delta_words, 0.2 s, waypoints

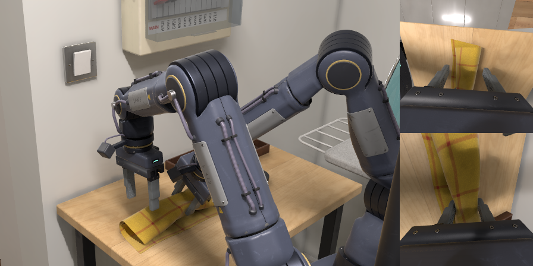R -13 681 1089, -33 88 34, -61 -47 64, 46. L -104 630 1015, 7 100 -7, -69 10 72, 72. Base. Camera 722, 2 42 91, 100 -4 0

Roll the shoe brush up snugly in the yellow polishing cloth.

R right 2 near 2 tipaway 6 tipleft 6 close 10 L down 4 away 9 tipnear 6 tipright 6 B500500500
